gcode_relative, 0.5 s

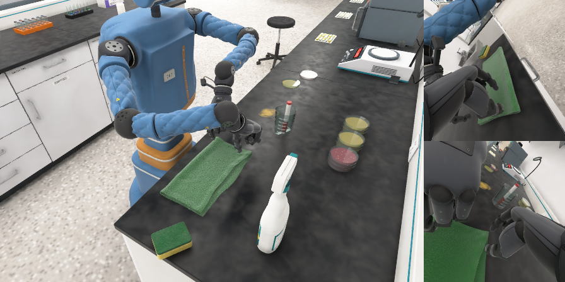R 600 -215 68, 0 3 -100, 29 96 3, 19, tips 17 21 123, 26 71 125, 6 43 75, -13 40 67. L 482 -202 68, 16 -3 -99, -22 97 -7, 19, tips 17 -21 124, 26 -71 125, 6 -43 75, -13 -40 67. Camera 897 -882 693, -42 64 -64, 85 53 -2

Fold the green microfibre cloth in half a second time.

T1 G91 G1 X0.3 Y6.8 Z-0.1 A0.0 B0.0 C2.1 S19.5
T2 G91 G1 X-2.8 Y-0.8 Z0.2 A0.4 B-0.8 C-1.8 S19.3
